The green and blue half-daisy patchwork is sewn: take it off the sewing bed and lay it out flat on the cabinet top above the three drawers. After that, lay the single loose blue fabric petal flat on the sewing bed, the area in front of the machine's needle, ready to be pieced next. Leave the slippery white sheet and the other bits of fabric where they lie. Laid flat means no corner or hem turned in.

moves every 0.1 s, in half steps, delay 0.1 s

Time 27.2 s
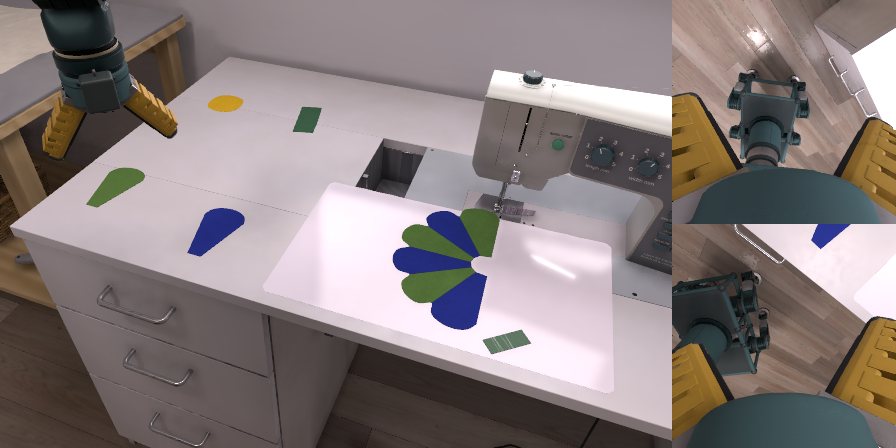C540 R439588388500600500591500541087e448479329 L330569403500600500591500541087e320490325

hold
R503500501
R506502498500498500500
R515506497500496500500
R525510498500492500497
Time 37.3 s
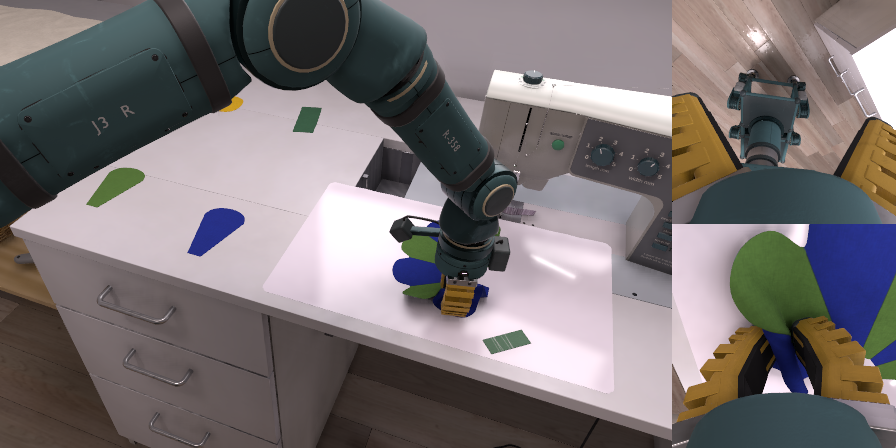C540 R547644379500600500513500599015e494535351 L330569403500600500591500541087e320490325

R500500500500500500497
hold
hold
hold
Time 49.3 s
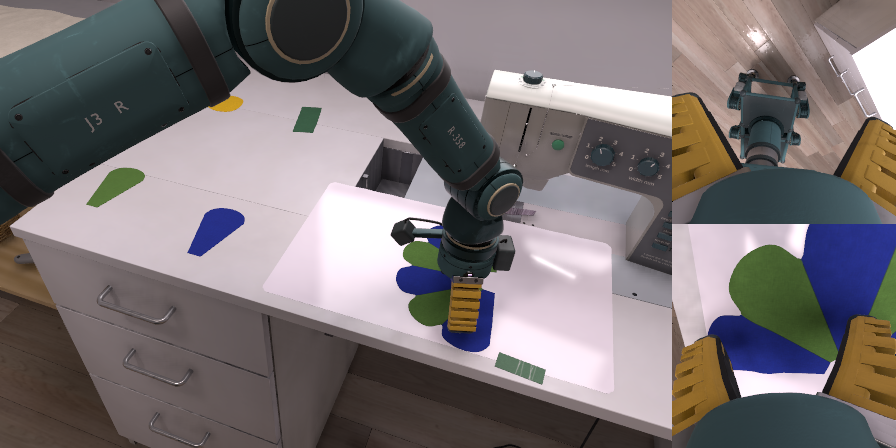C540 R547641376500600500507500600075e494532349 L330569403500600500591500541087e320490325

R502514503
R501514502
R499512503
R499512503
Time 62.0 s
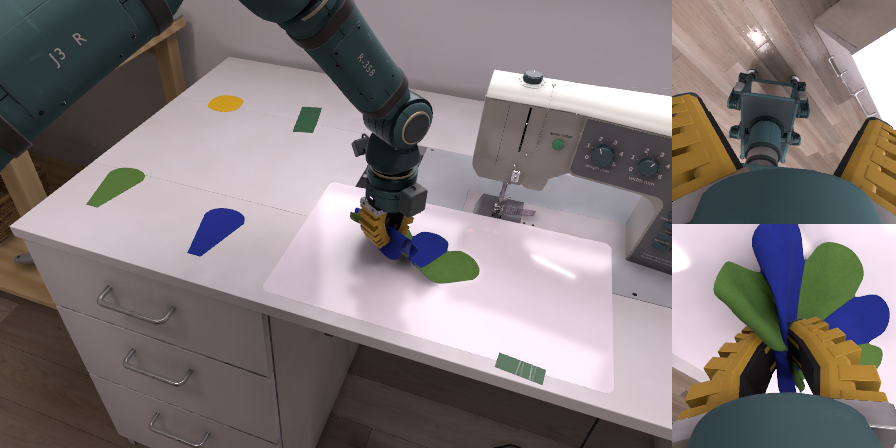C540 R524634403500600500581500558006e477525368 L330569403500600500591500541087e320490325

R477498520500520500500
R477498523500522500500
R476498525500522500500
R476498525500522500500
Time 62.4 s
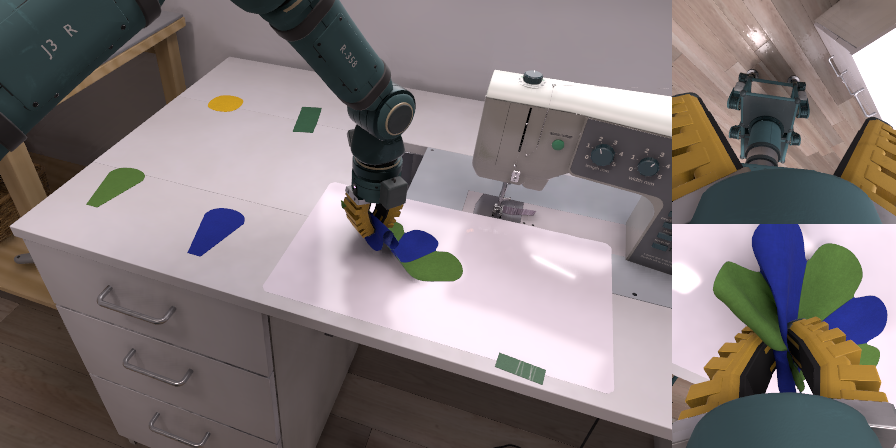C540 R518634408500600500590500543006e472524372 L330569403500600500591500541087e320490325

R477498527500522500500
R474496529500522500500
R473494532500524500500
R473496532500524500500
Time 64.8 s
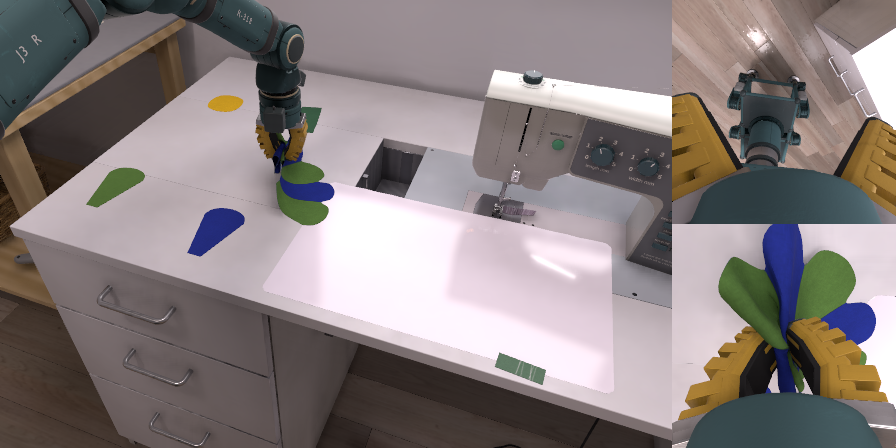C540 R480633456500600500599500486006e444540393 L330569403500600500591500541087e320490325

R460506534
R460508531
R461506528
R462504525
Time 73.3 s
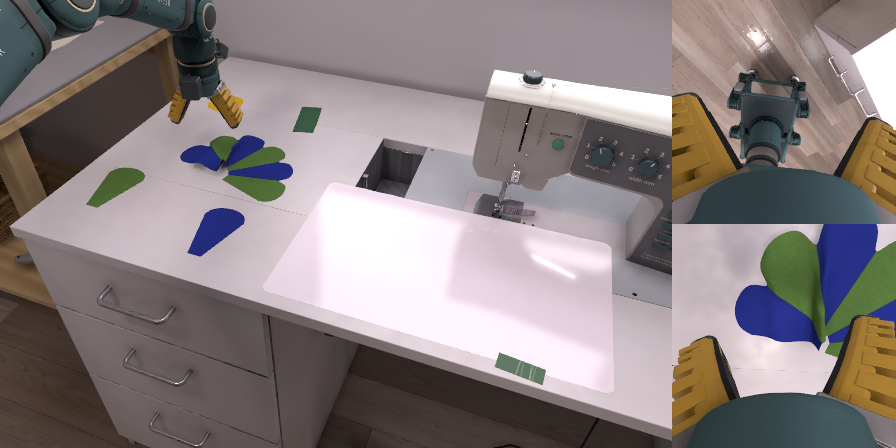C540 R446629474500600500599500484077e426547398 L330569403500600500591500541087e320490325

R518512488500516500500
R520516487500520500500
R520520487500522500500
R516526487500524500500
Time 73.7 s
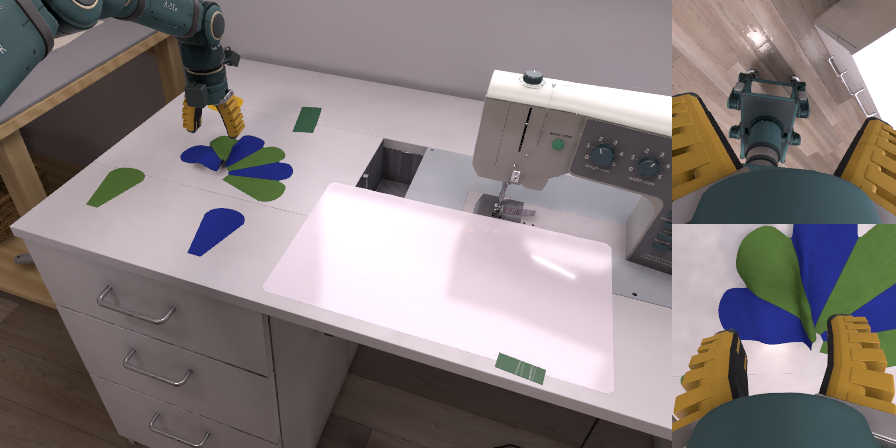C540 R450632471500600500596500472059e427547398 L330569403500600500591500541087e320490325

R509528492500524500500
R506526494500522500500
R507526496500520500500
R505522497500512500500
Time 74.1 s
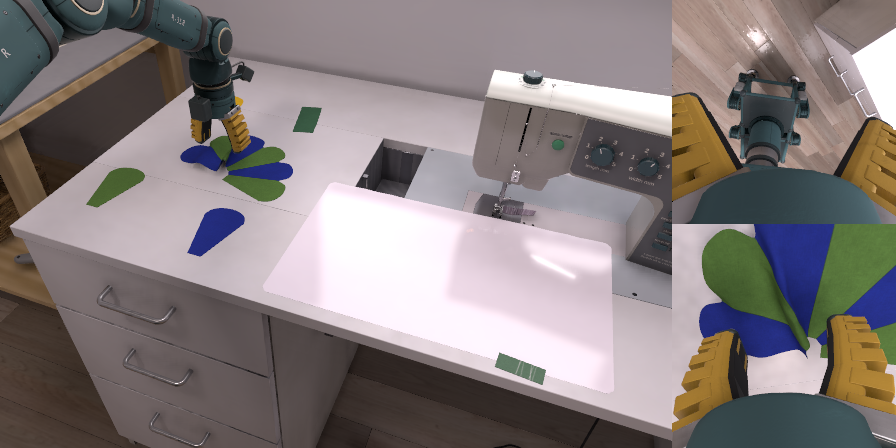C540 R452638469500600500590500455059e428550398 L330569403500600500591500541087e320490325

R503522498500506500500
R502518499
R502518499
R500514500
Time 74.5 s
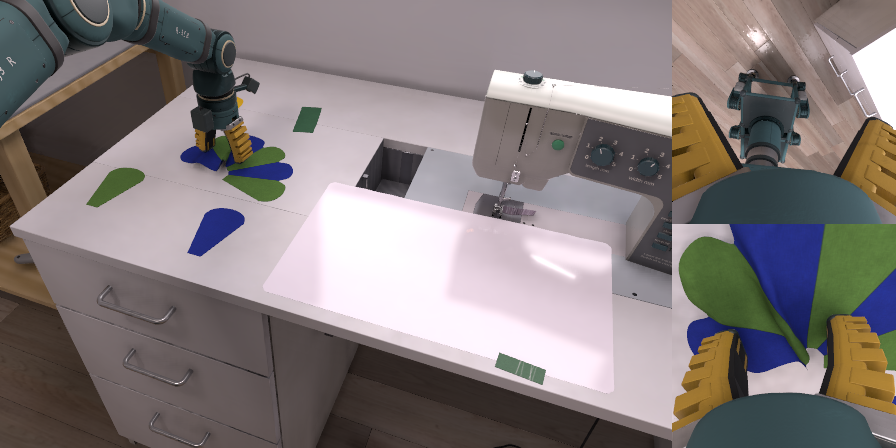C540 R453642469500600500587500452059e428553399 L330569403500600500591500541087e320490325

R500512500
R501508502
R503508501500500500505
R500506500
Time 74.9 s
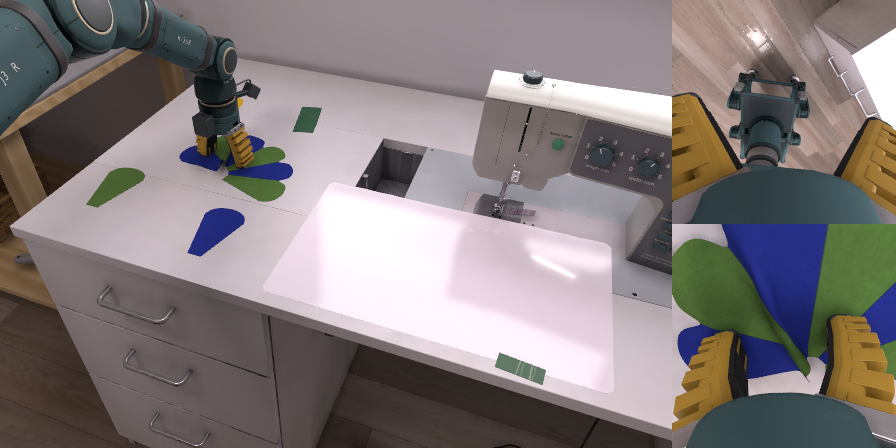C540 R453644469500600500588500452059e429554399 L330569403500600500591500541087e320490325

R497506499500500500511
R495508503
R493510504500500500516
R493504504
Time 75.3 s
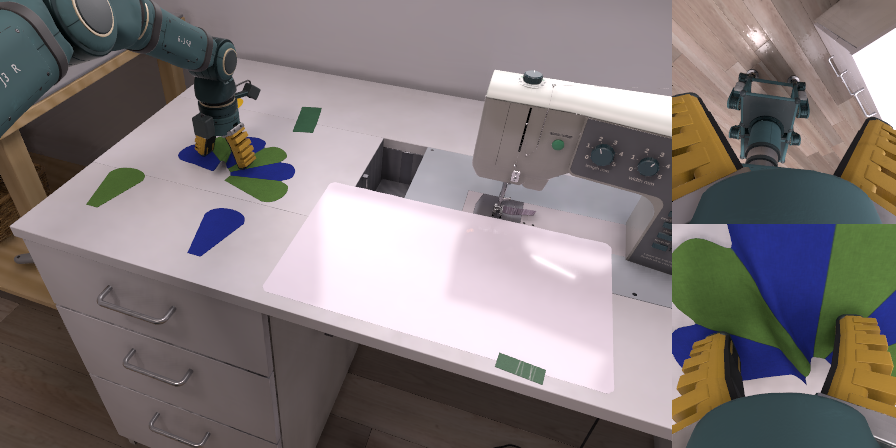C540 R452645469500600500588500452075e428556399 L330569403500600500591500541087e320490325

R492502503500500500505
R491504504
R492506505500500500505
R492506505
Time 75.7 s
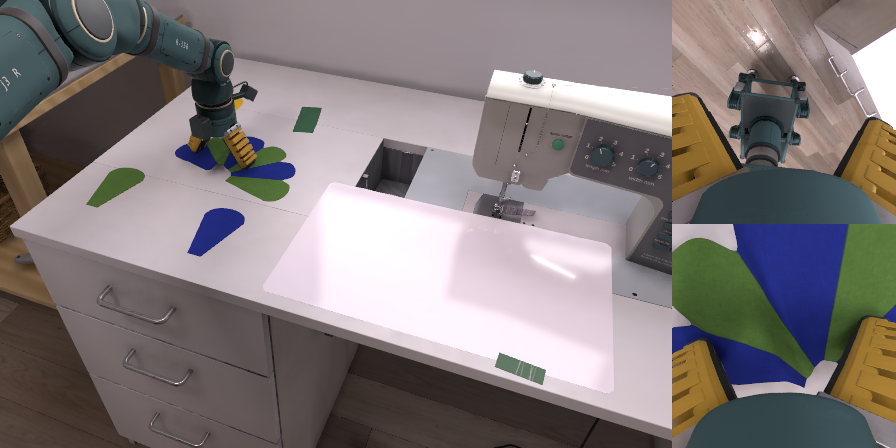C540 R451646470500600500588500452085e428557399 L330569403500600500591500541087e320490325

R492506505
R492506505
R492504503
R496504501
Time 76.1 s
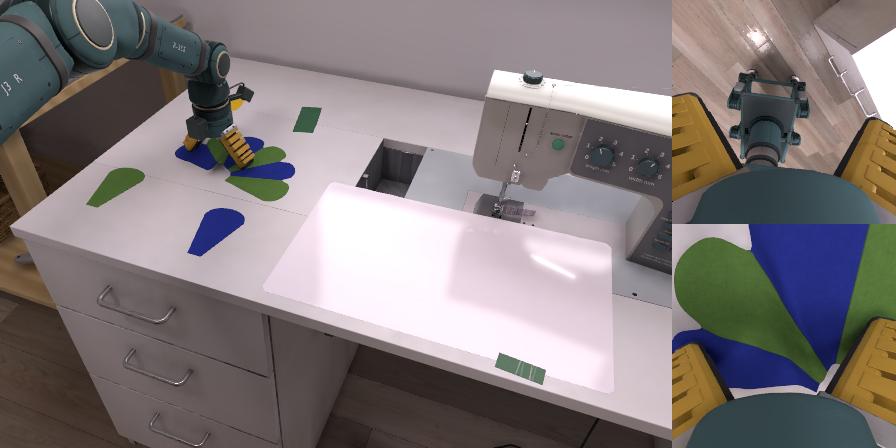C540 R449647471500600500587500452087e427559399 L330569403500600500591500541087e320490325

hold
R500502500
R500500500
R500494500
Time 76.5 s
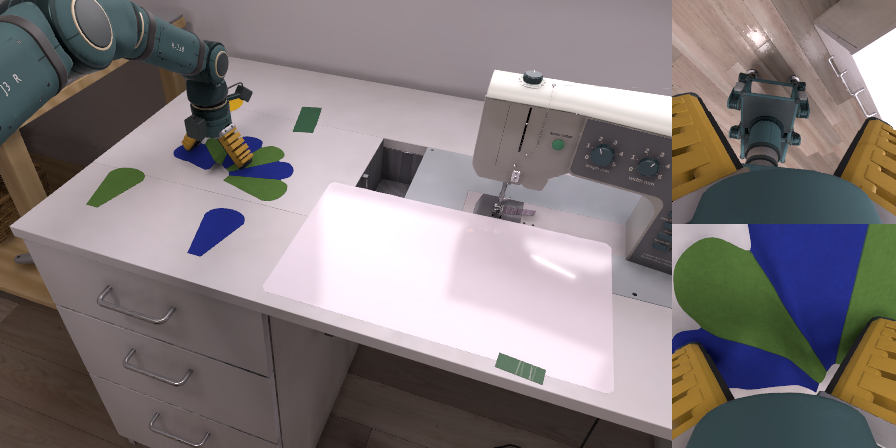C540 R448647471500600500587500452087e427559399 L330569403500600500591500541087e320490325

R500488500
R499478498
R499470496
R501460497
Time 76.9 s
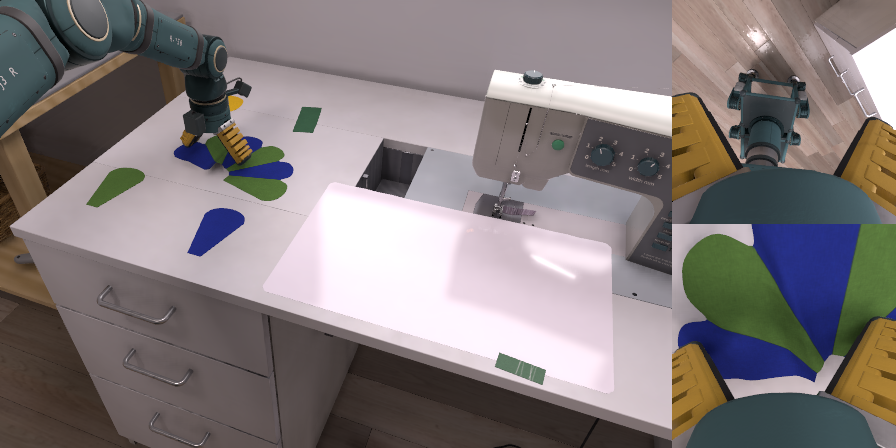C540 R448643471500600500587500452087e426554399 L330569403500600500591500541087e320490325

R502454499
R500450500
R500452500
R499462503
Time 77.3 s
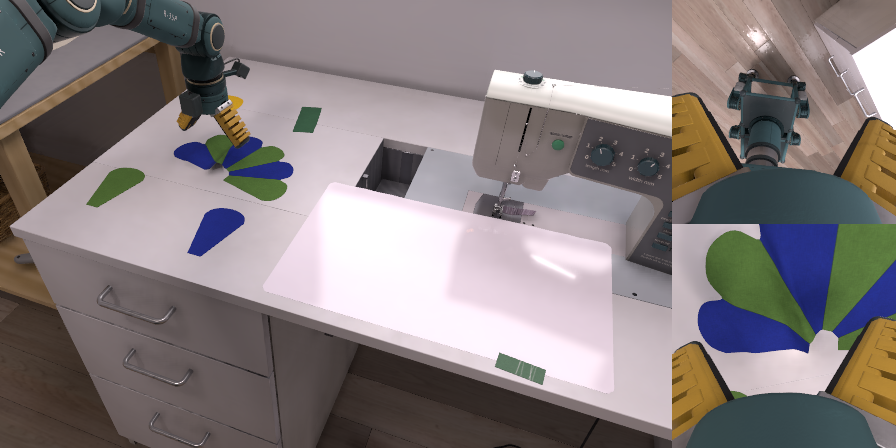C540 R448632471500600500588500452087e426546398 L330569403500600500591500541087e320490325

R499474503e492490498
R499488503
hold
hold
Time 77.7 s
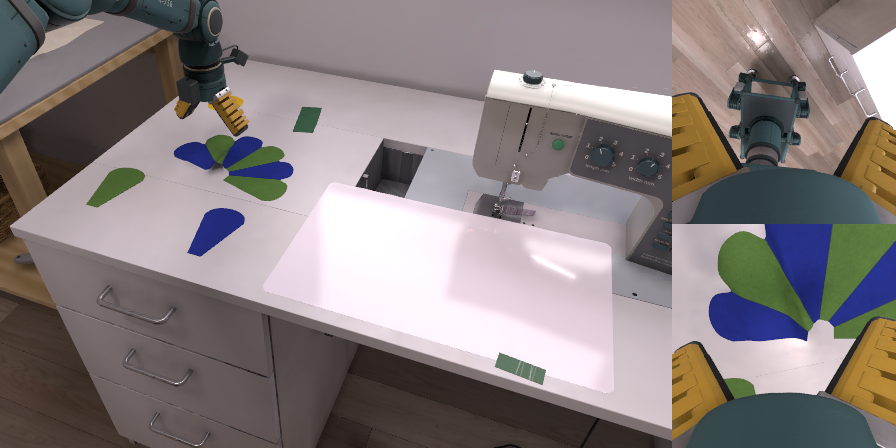C540 R448629471500600500588500452087e425545398 L330569403500600500591500541087e320490325

hold
R501502497500498500460
R499504496500496500460
R502506492500494500460
R505508489500492500500
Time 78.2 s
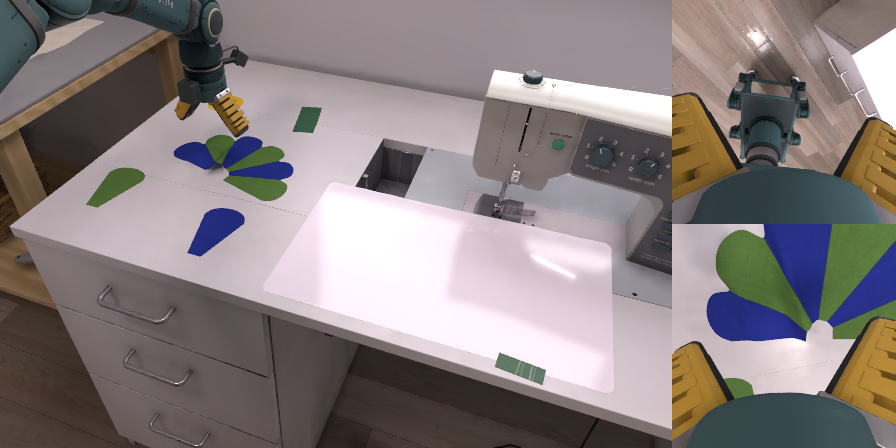C540 R448630470500600500588500453087e425544398 L330569403500600500591500541087e320490325

R506512487500490500460
R505516485500488500460
R503518486500486500460
R502520492500486500468
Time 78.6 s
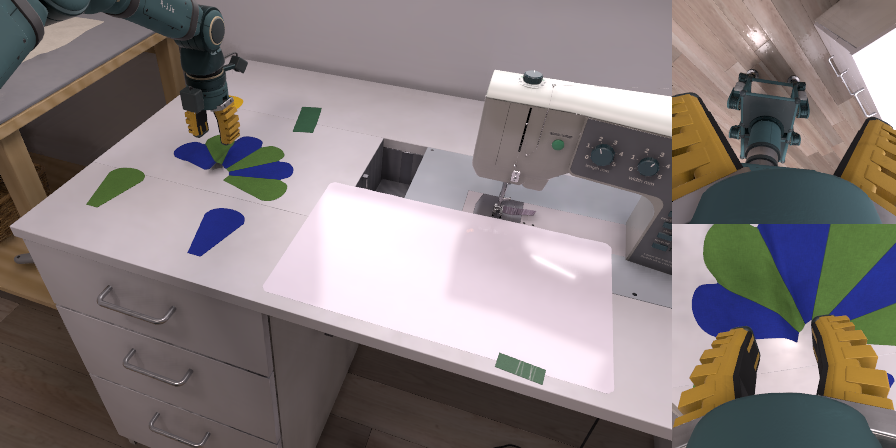C540 R449632468500600500591500460032e425543397 L330569403500600500591500541087e320490325

R502524492500486500500
R503524493500486500500
R502522496500490500500
R501520497500494500500
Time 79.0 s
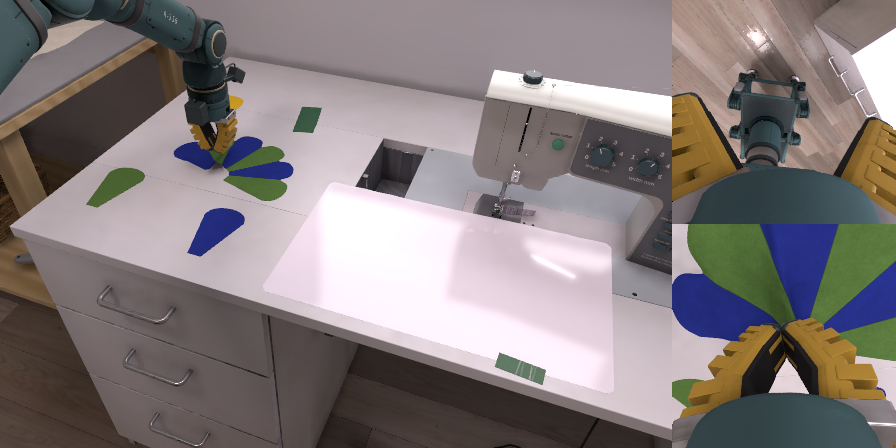C540 R450637466500600500595500470000e426544398 L330569403500600500591500541087e320490325

R500518500
R500516500
R498512501
R500512500
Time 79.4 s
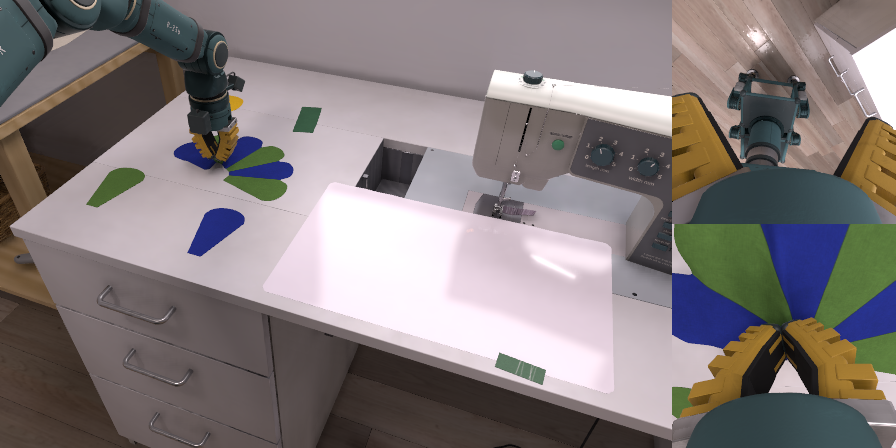C540 R450641466500600500596500472000e427547398 L330569403500600500591500541087e320490325

R500510500
R500510500
R500508500
R500506500
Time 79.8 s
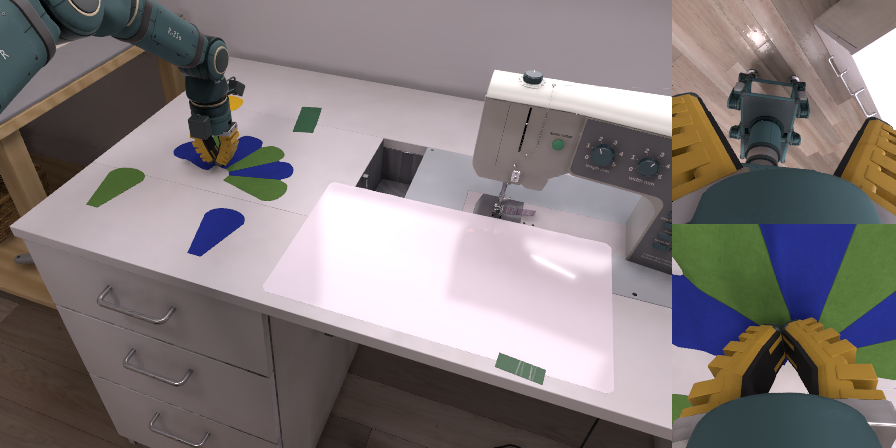C540 R450643466500600500596500472000e427549398 L330569403500600500591500541087e320490325

R501506502
R501506502
R500504500
R497504499
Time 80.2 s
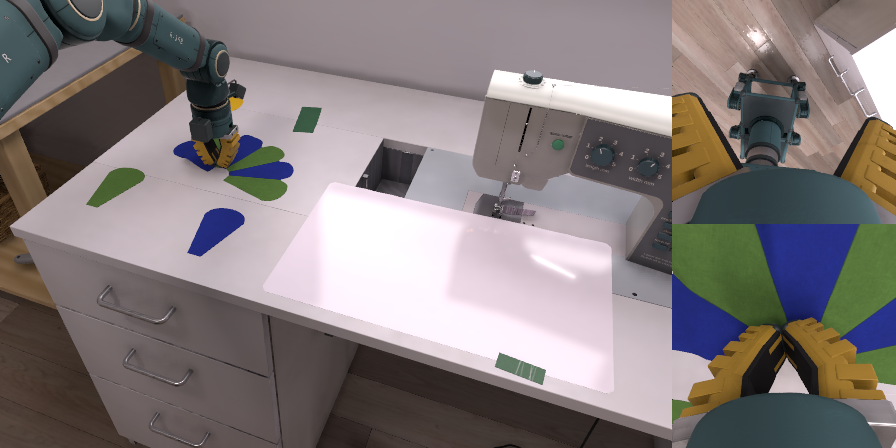C540 R450644466500600500596500472000e427550399 L330569403500600500591500541087e320490325

hold
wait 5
R500502500
R502500499
R502498499
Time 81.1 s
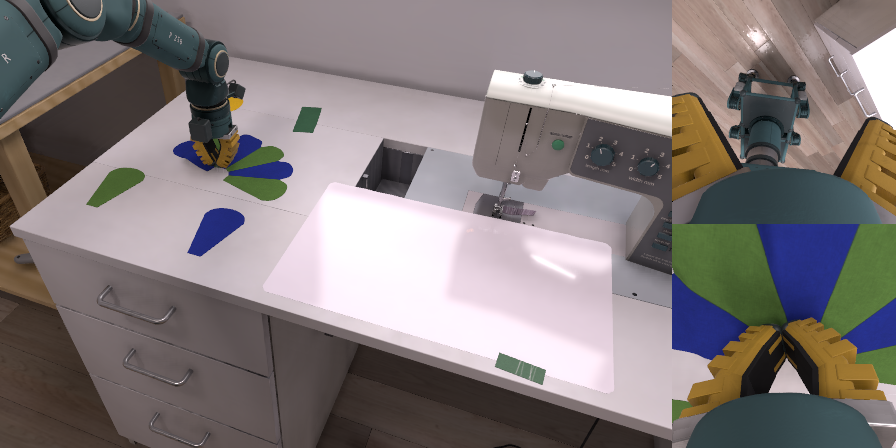C540 R450644466500600500596500472000e427550399 L330569403500600500591500541087e320490325

R500494500
R498488501
R498482501
R500478500500498500500
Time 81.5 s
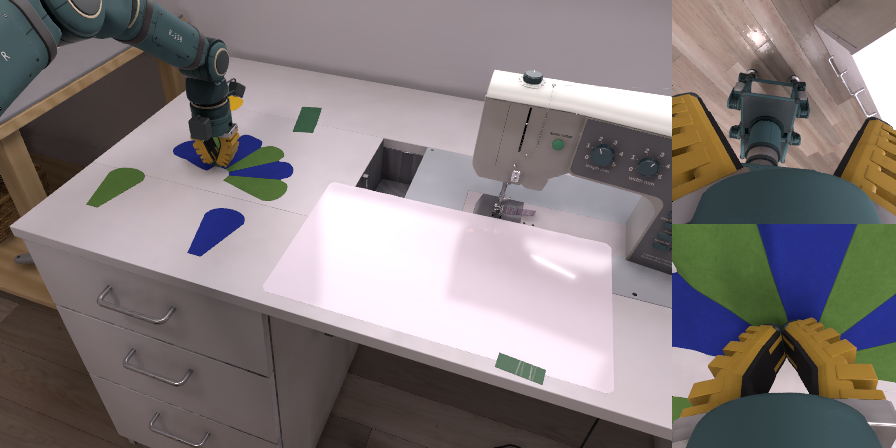C540 R450643466500600500596500472000e427548398 L330569403500600500591500541087e320490325

R501474497
R500470493500498500500
R500468488500496500500
R498470482500494500500
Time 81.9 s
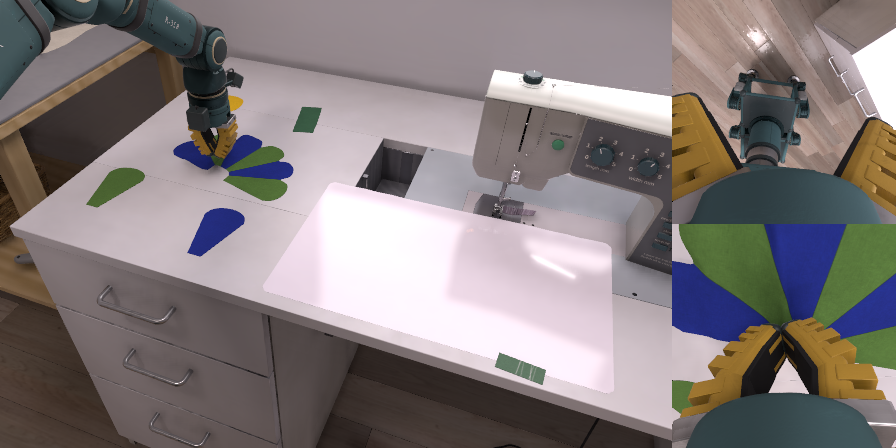C540 R450637465500600501596500474000e426541397 L330569403500600500591500541087e320490325

R499472477500490500500
R500476471500488500500
R500482467500488500500
R499490469497490499500
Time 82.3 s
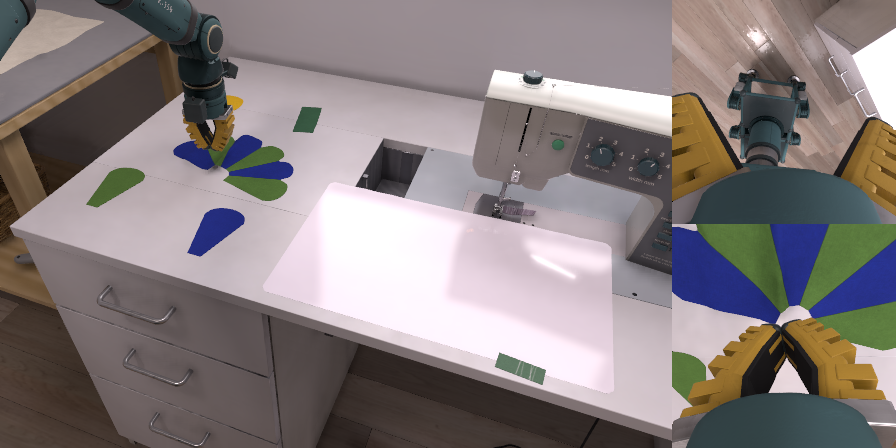C540 R449631459500600501598500481000e426532394 L330569403500600500591500541087e320490325

R499496477497492499500
R498498487500494500500
hold
R500500500
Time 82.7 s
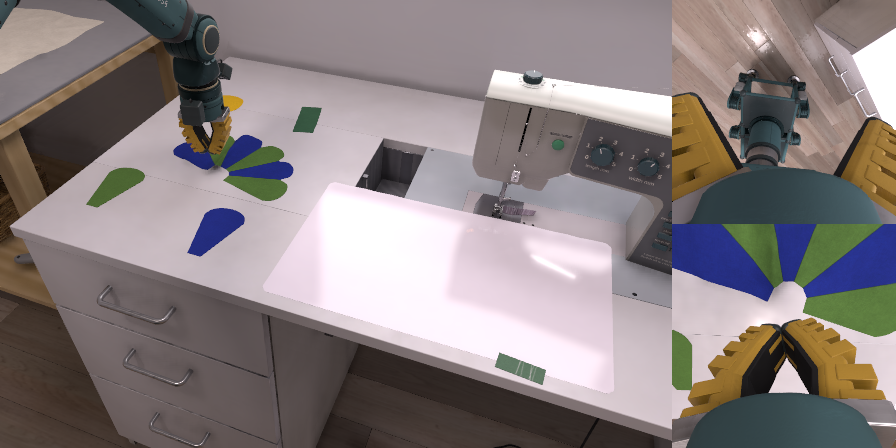C540 R449630455500600500599500486000e426529393 L330569403500600500591500541087e320490325

hold
hold
hold
R501500494500498500540
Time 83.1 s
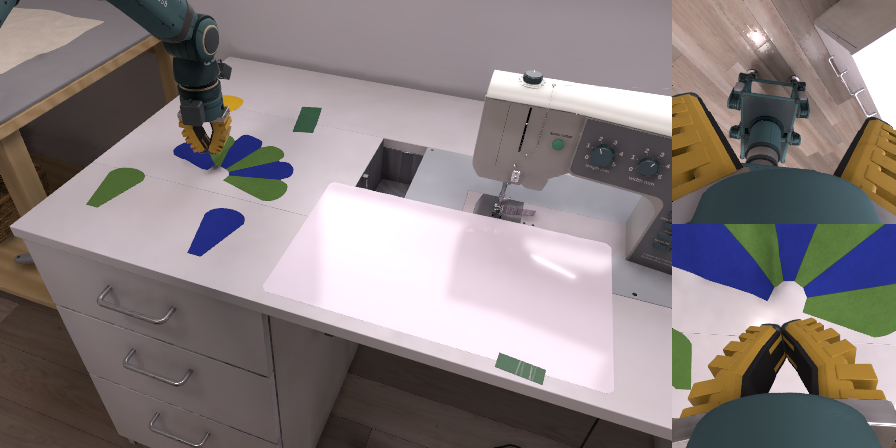C540 R449630455500600500599500487000e426529393 L330569403500600500591500541087e320490325

R502498489500496500540
R503496483500492500540
R502496477500486500540
R502498470500482500540
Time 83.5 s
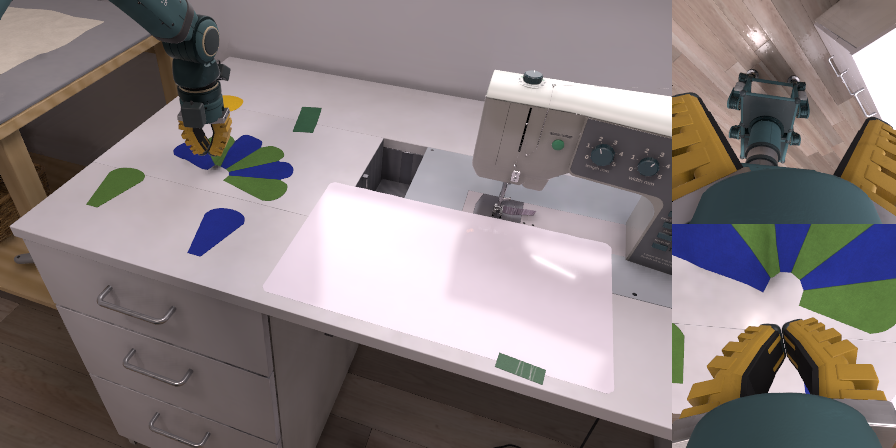C540 R450629452500600500600500493021e427525391 L330569403500600500591500541087e320490325

R506498465500480500533
R507498460500476500500
R506500455500472500500
R505500453498470501500
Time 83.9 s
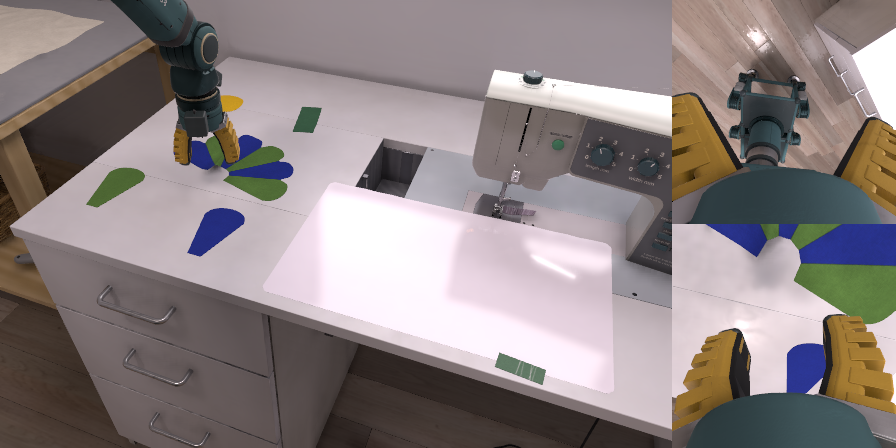C540 R451629443500600501599500511055e430519388 L330569403500600500591500541087e320490325

R507498452498468501500
R506500455500466500500e511474483
R505502453500464500500e512478485
R508506457499464498500e519482485
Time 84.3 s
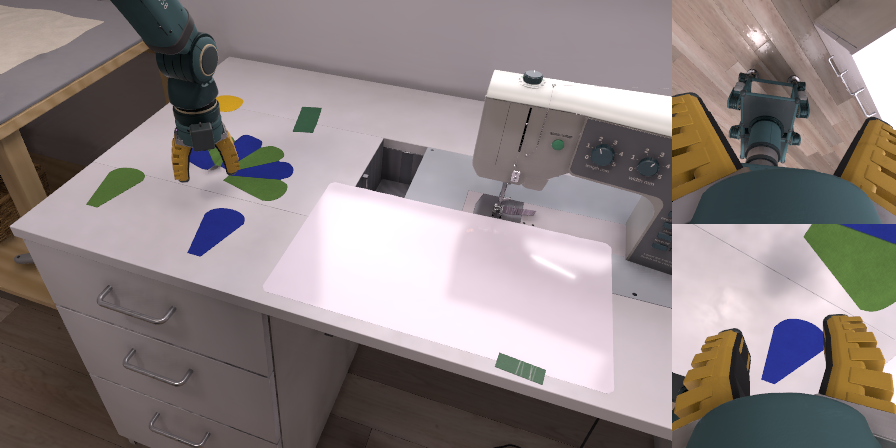C540 R452629433500600500593500536055e434514384 L330569403500600500591500541087e320490325

R511506462499464498500e523486485
R506508465500462500500e523490487
R505510468500462500500e519492490
R503514472500464500500
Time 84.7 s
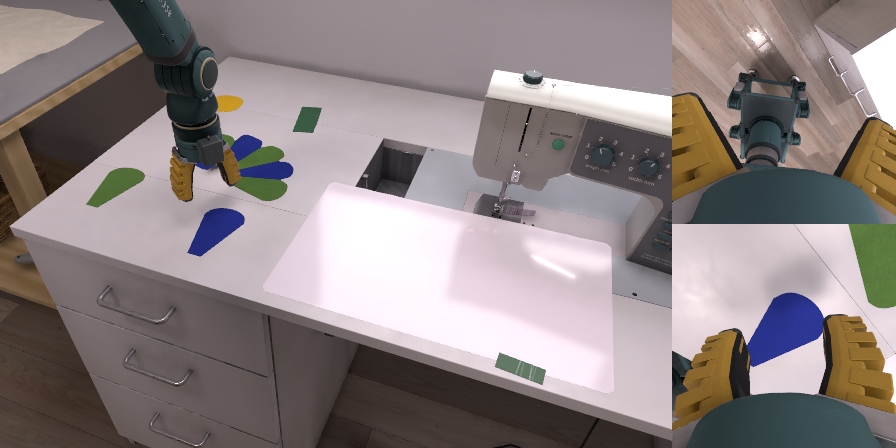C540 R453631425500600500579500561055e438511381 L330569403500600500591500541087e320490325

R505516475500464500500
R503516479500466500500
R502516482500468500500
R503518486498470501500
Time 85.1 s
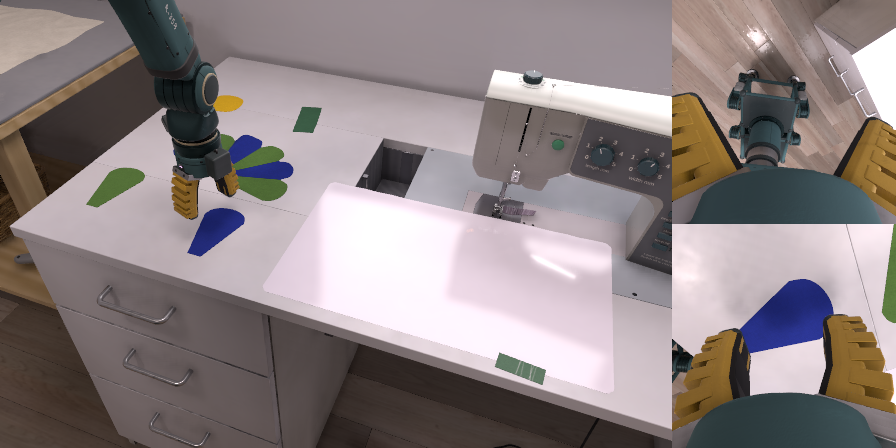C540 R454635420500600501561499579055e442512380 L330569403500600500591500541087e320490325

R502518492498470501500
R503516493500474500500
R499514496500478500500
R501512497500482500500
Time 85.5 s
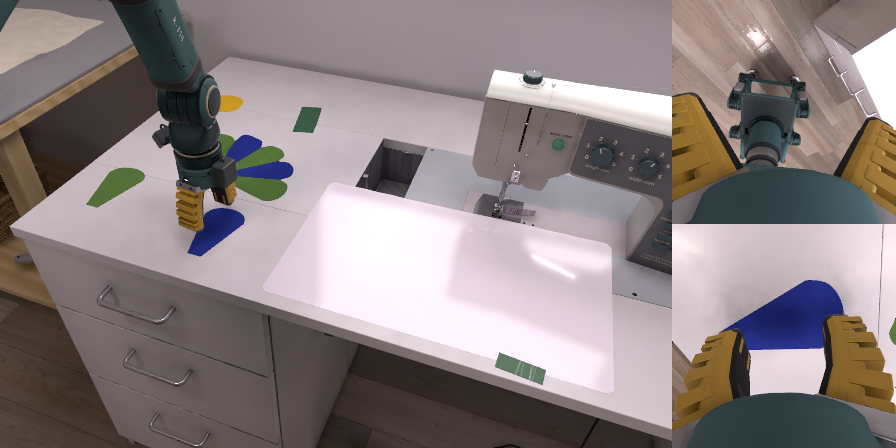C540 R455638418500600500546500589055e445513381 L330569403500600500591500541087e320490325

R502510499500484500500
R502506499500490500500
R502504499500494500500
hold
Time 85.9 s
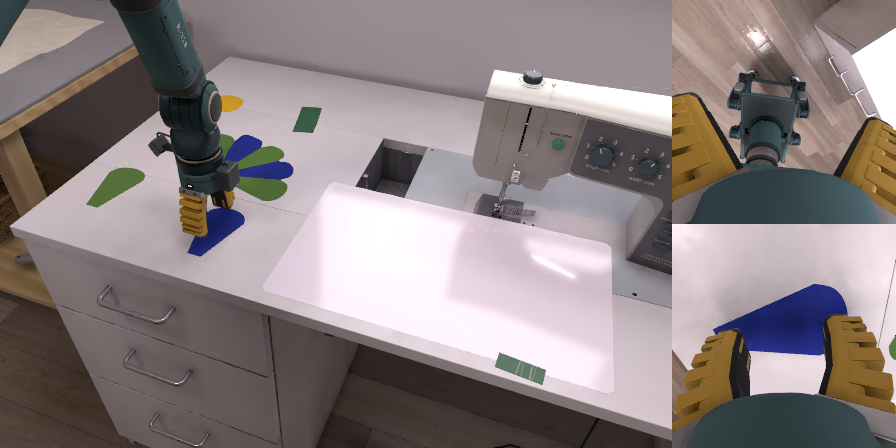C540 R455640418500600500537500593055e446515381 L330569403500600500591500541087e320490325

hold
hold
R500502500
R500504500
R502508499
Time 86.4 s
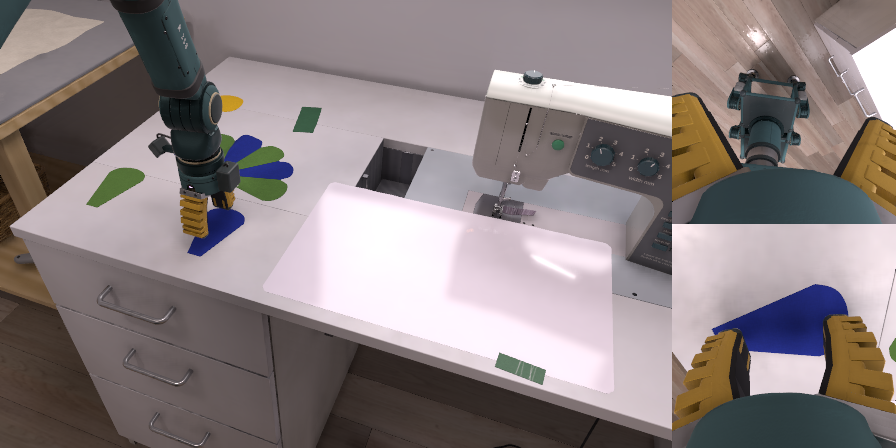C540 R455640418500600500536500593055e446515382 L330569403500600500591500541087e320490325

R502510499
R501512497
R501514497
R499514498
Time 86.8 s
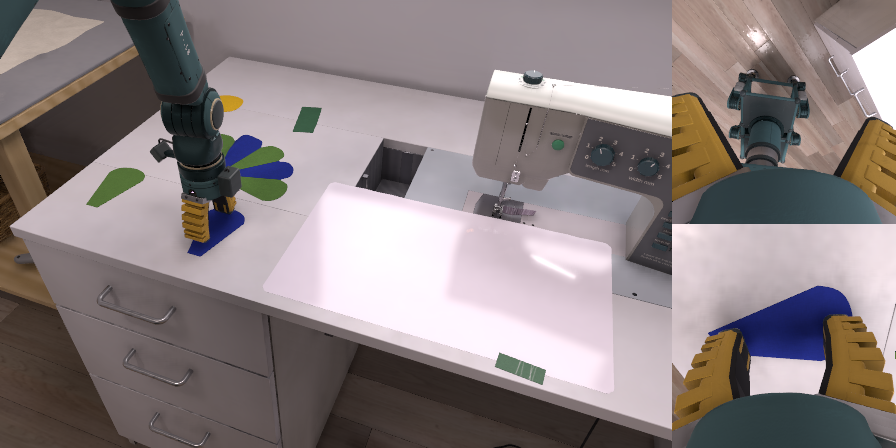C540 R455643418500600500536500593055e447517383 L330569403500600500591500541087e320490325

R500510500
R500508500
R500506500
hold
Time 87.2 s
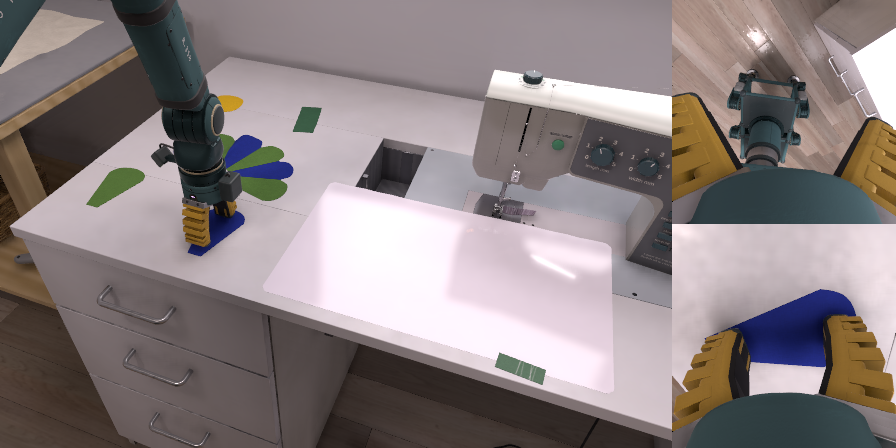C540 R455644418500600500536500593055e447519383 L330569403500600500591500541087e320490325

R500504500500498500490
R500504500500498500490
R499504498500500500490
hold
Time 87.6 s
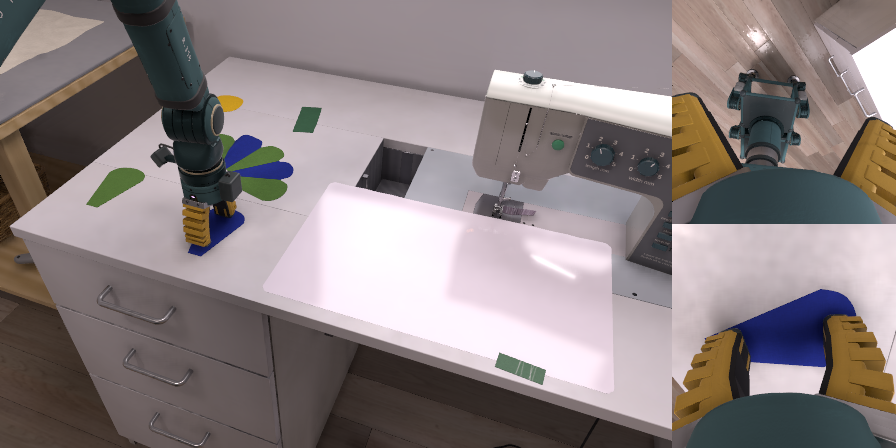C540 R455644418500600500535500594055e447519383 L330569403500600500591500541087e320490325

hold
R502504499500500500494
hold
R500506500
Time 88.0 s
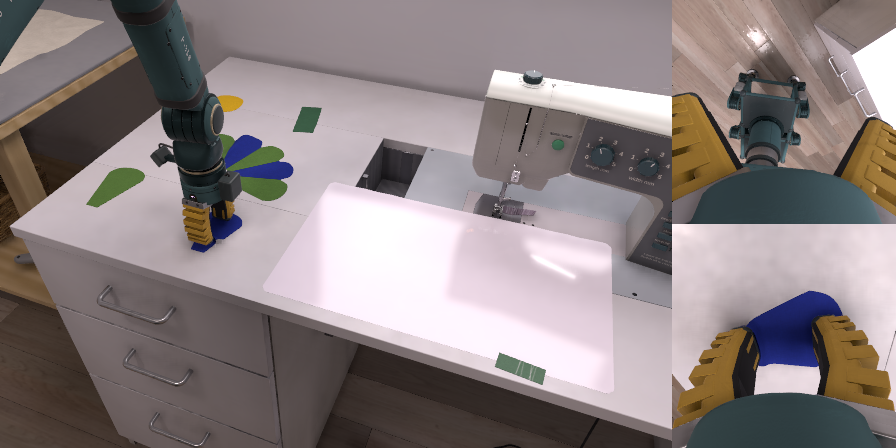C540 R455644418500600500536500593043e447518383 L330569403500600500591500541087e320490325

R500506500500500500490
hold
R499504498
hold
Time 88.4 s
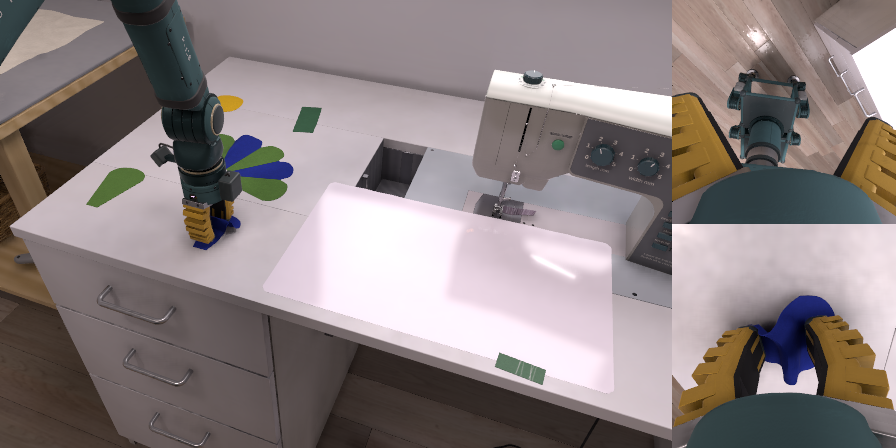C540 R455644418500600500536500593034e447518383 L330569403500600500591500541087e320490325

hold
R502504499500500500490
hold
R500504500500500500495
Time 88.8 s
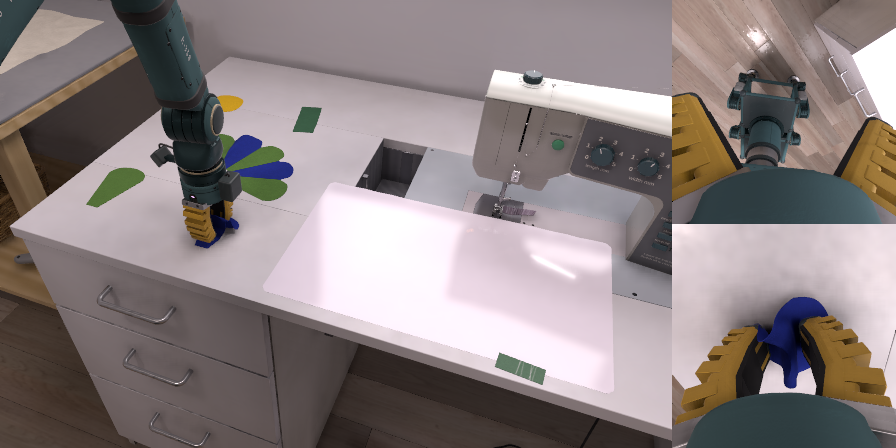C540 R455644418500600500536500593026e447518383 L330569403500600500591500541087e320490325

hold
R499504498500500500490
hold
R500502500498500501497
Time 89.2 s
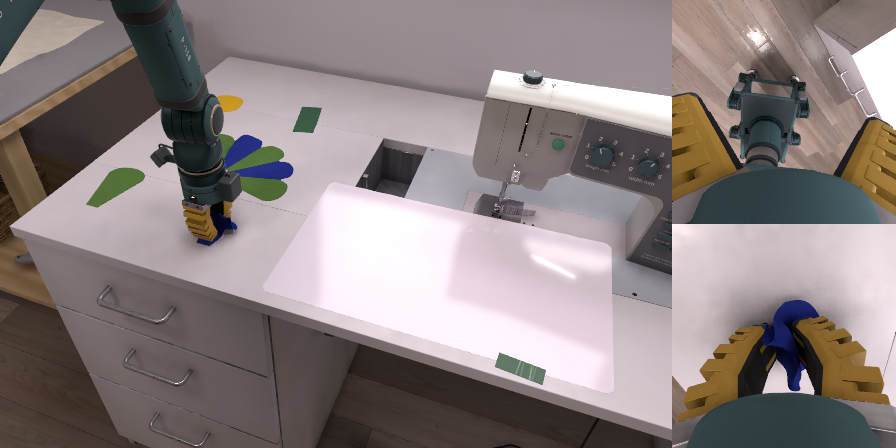C540 R455644417500600501536499593015e447518383 L330569403500600500591500541087e320490325

hold
R500502500500500500500
hold
R500502500500500500492
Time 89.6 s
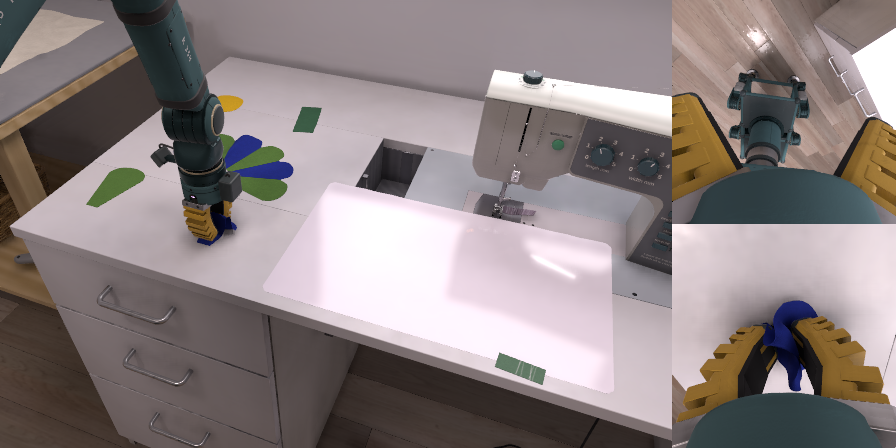C540 R455644418500600500536500593014e447518383 L330569403500600500591500541087e320490325

R500502500500500500492
R500502500
hold
hold
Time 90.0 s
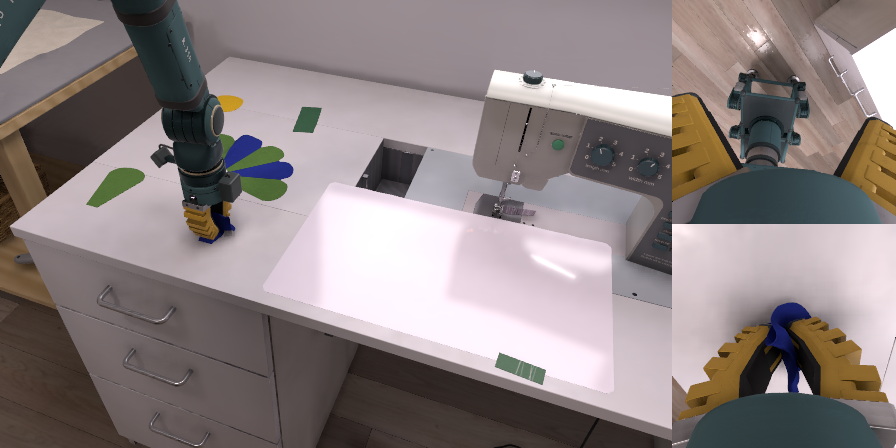C540 R455644418500600500536500593006e447519383 L330569403500600500591500541087e320490325

hold
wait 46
R502500499
R502498499
R504494499
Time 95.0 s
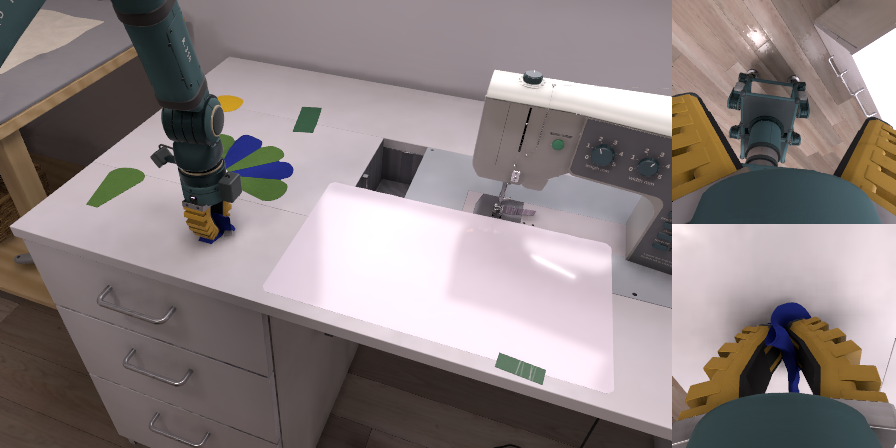C540 R455644417500600500536500593006e447518383 L330569403500600500591500541087e320490325

R509492499
R513490498
R518490498
R525490498
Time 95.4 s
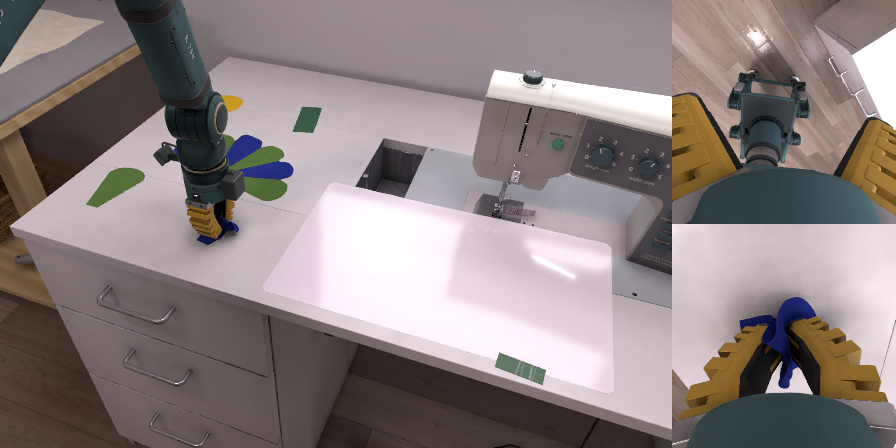C540 R457642417500600500536500593006e449517382 L330569403500600500591500541087e320490325

R531490499
R537492495
R541494493
R539496494
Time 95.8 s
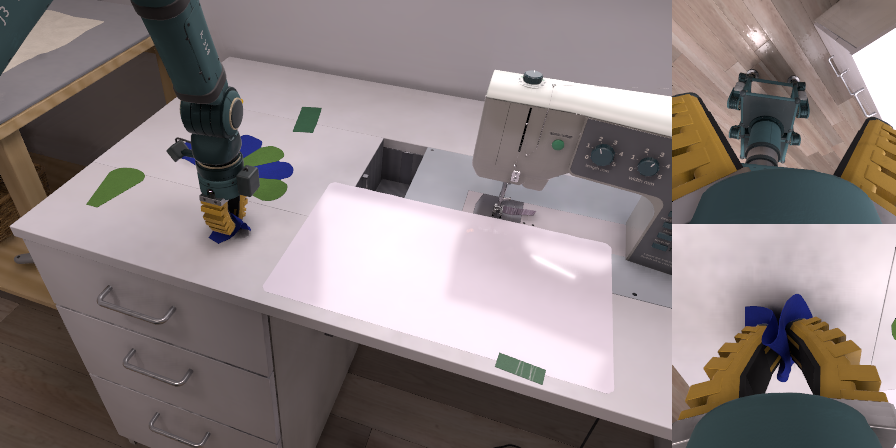C540 R463641416500600500536500593006e452516380 L330569403500600500591500541087e320490325

R536496496
R528498496
R519500497
R512500500
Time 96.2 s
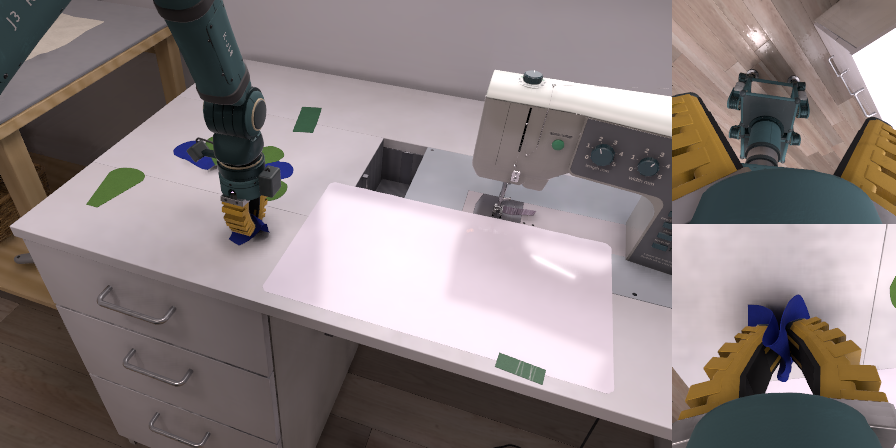C540 R472640415500600500536500593006e458517377 L330569403500600500591500541087e320490325

hold
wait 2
R500500500
R503500498
R508498497
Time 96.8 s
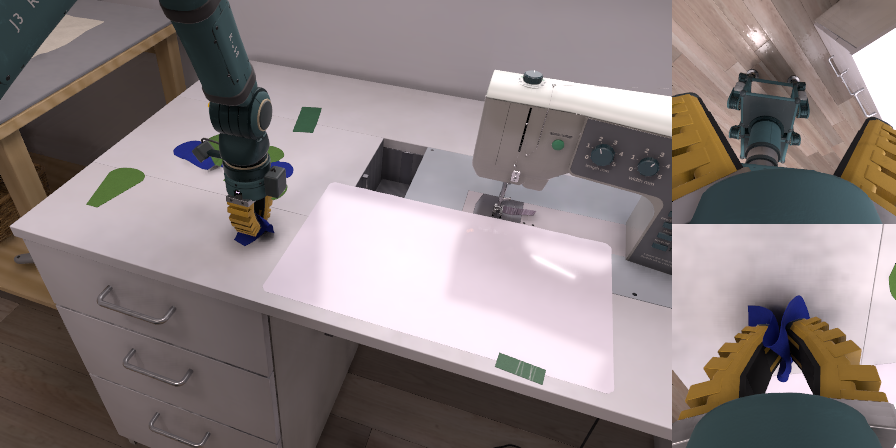C540 R473640415500600500536500593006e458517377 L330569403500600500591500541087e320490325

R513496498
R521496498
R526496495
R533496495
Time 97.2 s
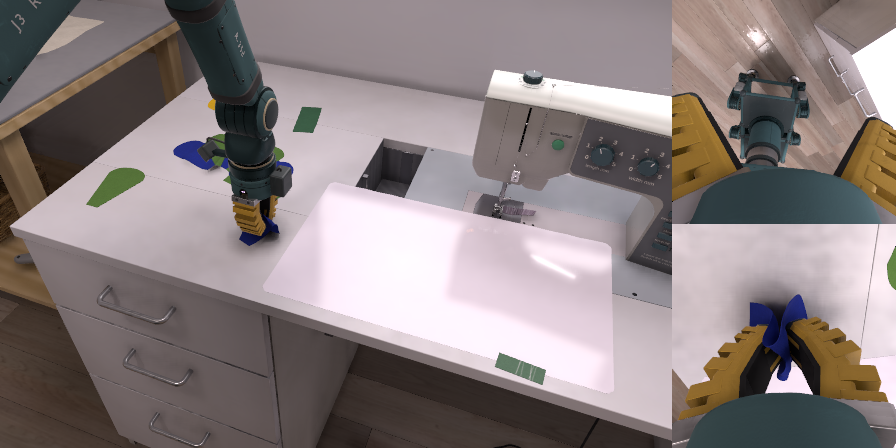C540 R475639415500600500536500593006e459517376 L330569403500600500591500541087e320490325

R542496494
R549498494
R556498494
R568496491
